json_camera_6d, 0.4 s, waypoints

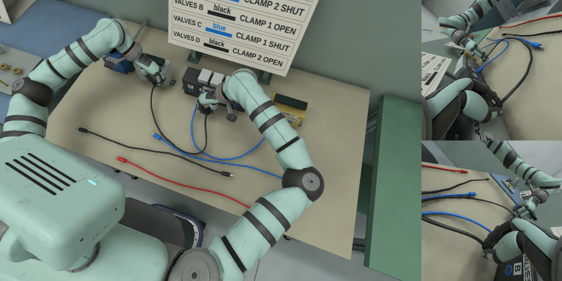R -11 -101 730, -1 38 93, -94 -32 12, 8, tips 11 29 104, 19 49 105, 6 50 105. L -203 -214 774, 0 38 92, -95 -28 12, 7, tips 15 -29 104, 22 -49 105, 5 -49 106. Base. Camera 687, 0 -37 -93
{"right": {"position": [-0.011, -0.101, 0.730], "rotation": [-0.341, 0.871, -0.355, -0.940, -0.318, 0.122], "gripper": 0.008, "thumb": [0.011, 0.029, 0.104], "index": [0.019, 0.049, 0.105], "middle": [0.006, 0.050, 0.105]}, "left": {"position": [-0.203, -0.214, 0.774], "rotation": [-0.307, 0.879, -0.364, -0.952, -0.284, 0.117], "gripper": 0.007, "thumb": [0.015, -0.029, 0.104], "index": [0.022, -0.049, 0.105], "middle": [0.005, -0.049, 0.106]}, "base": [0.000, 0.000, 0.000]}

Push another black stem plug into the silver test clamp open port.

{"right": {"position": [-0.012, -0.102, 0.732], "rotation": [-0.343, 0.870, -0.353, -0.939, -0.320, 0.124], "gripper": 0.000, "thumb": [0.014, 0.051, 0.095], "index": [0.018, 0.040, 0.101], "middle": [0.005, 0.037, 0.099]}, "left": {"position": [-0.202, -0.220, 0.777], "rotation": [-0.307, 0.878, -0.367, -0.952, -0.283, 0.117], "gripper": 0.000, "thumb": [0.018, -0.062, 0.087], "index": [0.016, -0.031, 0.097], "middle": [0.004, -0.030, 0.095]}, "base": [0.000, 0.000, 0.000]}
